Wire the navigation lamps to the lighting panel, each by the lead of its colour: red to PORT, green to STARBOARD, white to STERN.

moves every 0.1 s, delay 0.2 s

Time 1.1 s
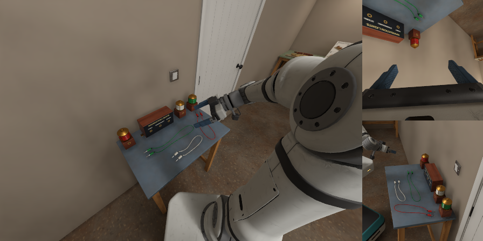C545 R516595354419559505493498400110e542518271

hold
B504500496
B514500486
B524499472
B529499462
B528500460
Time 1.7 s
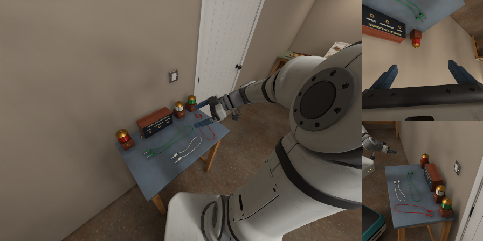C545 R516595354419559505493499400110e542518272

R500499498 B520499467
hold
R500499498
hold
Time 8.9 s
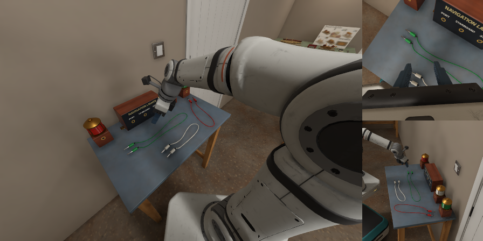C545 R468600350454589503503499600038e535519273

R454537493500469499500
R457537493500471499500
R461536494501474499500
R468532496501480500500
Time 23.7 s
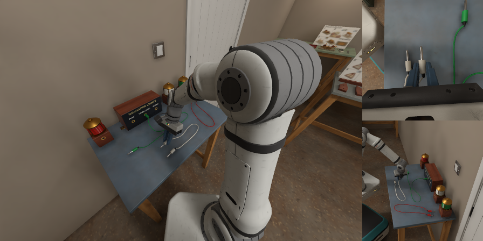C545 R482630345471592472428499570014e527523291

R496494525501525500500
R496496528501529500500
R496497528500530500500
R497498529500531500500
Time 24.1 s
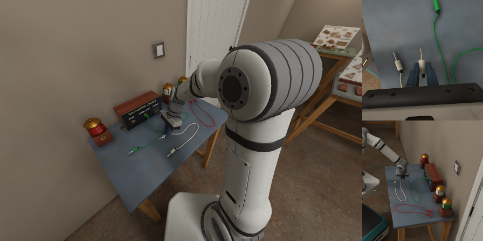C545 R481628354464592483454499589014e528523292

R499499529500531500500
R499500528501531500500
R499500529501531500500
R499500529500530500500
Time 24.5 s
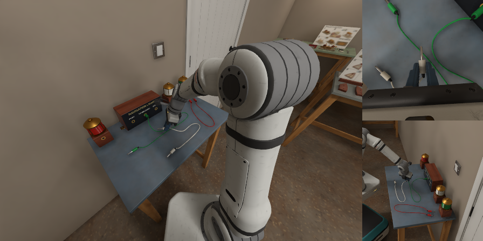C545 R481628366460592501499499600014e529523294

R499501531500531500500
R497502533501531500500
R493503536501529500500
R489504539500526500500
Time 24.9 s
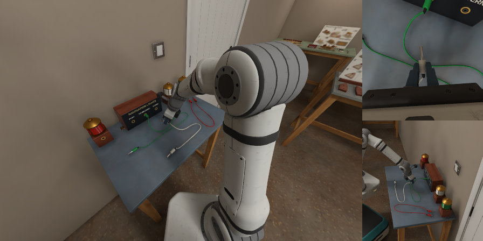C545 R480628379465592519544499590014e527525297

R487506536500520500500
R486506531500514500500
R488504522501508500500
R491502514501504500500
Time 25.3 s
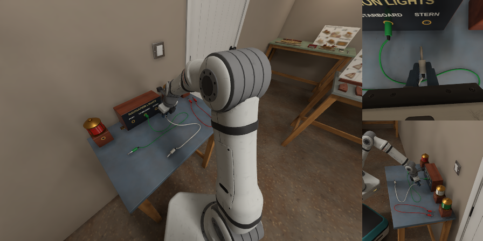C545 R474631394472592528569499572014e521530306

R496500506
hold
hold
hold
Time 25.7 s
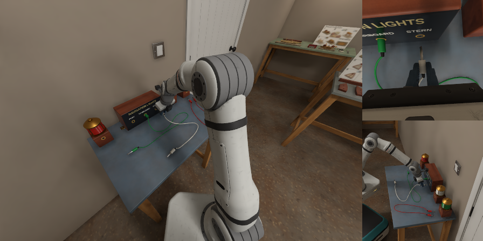C545 R472631397473592530572498570014e520531309

hold
R495500504
R491500508
R490500509
R491499507
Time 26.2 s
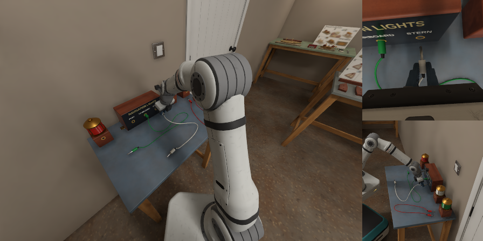C545 R470632400473592530572498570014e519533310

R491499508
R490500510500501501500
R488500511
R488500510
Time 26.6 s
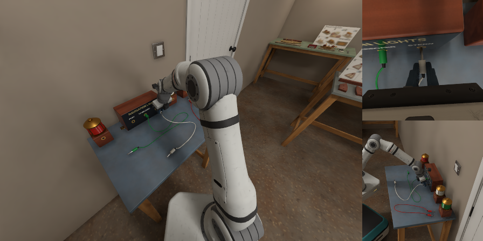C545 R466631403473592530572499569014e516535313

R489500509
R488501510501499501500
R489501509
R490501507
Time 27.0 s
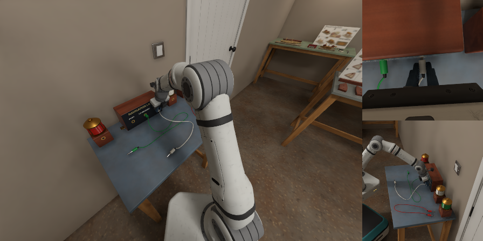C545 R462631407473592529572499569014e514538317

R490501507502500502500
hold
hold
R494501504502499502500
R497500501501499501500
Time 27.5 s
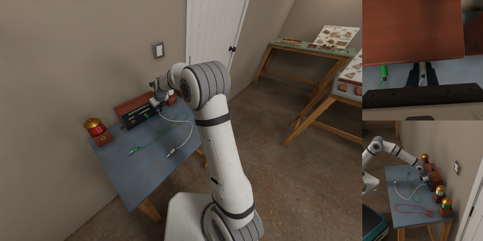C545 R462632407474592529572499569014e513538318

R499500500
R500500498
hold
R500499498500500500500
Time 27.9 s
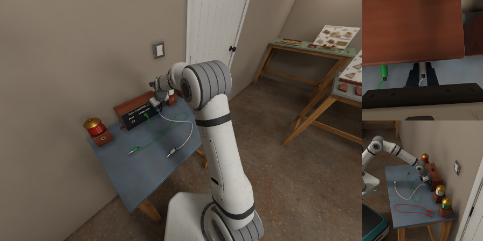C545 R462631407473592530572499569014e514537316

hold
hold
R500499498500500500515
hold
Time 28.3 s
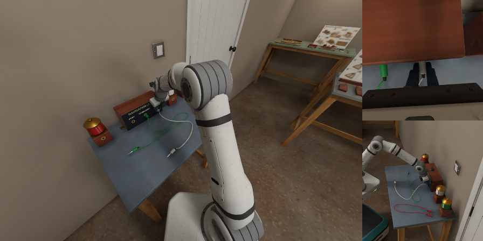C545 R462631406474592530572498569014e514537316

hold
hold
hold
hold
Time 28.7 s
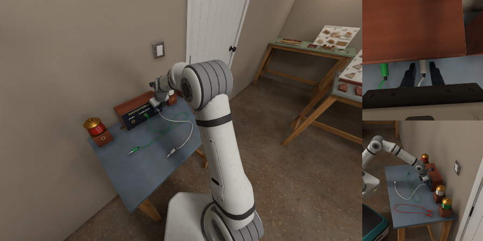C545 R462631406473592530572498569029e514537316

R503493498
R505486495500498500500
R509479487500495500500
R511478480499490500500
R513482471499483500500
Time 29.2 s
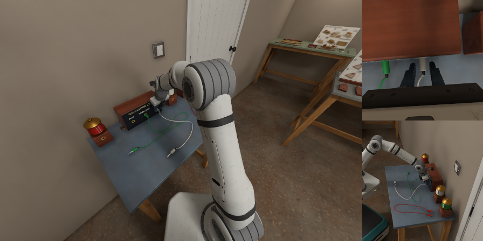C545 R464627404473592529571498571029e516534313

R514489465500477500500
R515494461500474500500
R515497459500472500500
R515500460500471500500
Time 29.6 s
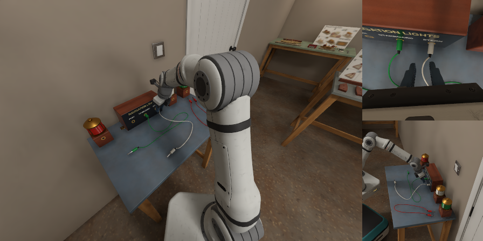C545 R471621390465592519544498590029e523528303

R514502461499470500500
R513502462499470500500
R514503462500470500500
R514503461500470500500
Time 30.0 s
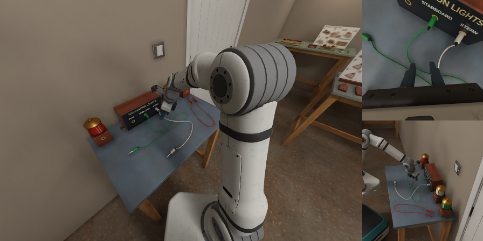C545 R476621375460592504507498600029e527524296

R514504461499470500500
R515506462499471500500
R515507462500471500500
R515507464500473499500
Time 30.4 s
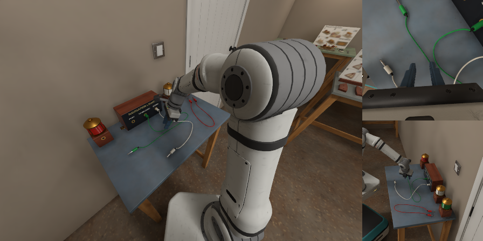C545 R483623357462591485459498591029e530522291

R514508467500475499500
R513509470499480500500
R512509474499485500500
R509508481500490500500
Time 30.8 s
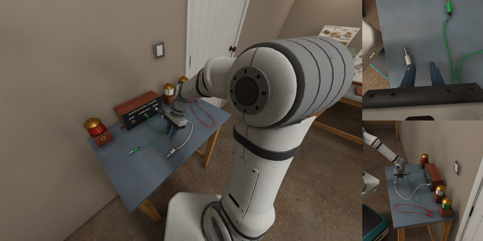C545 R488626345470592474431498572029e531521286

R506506487500495500500
R503504494
hold
R500500500
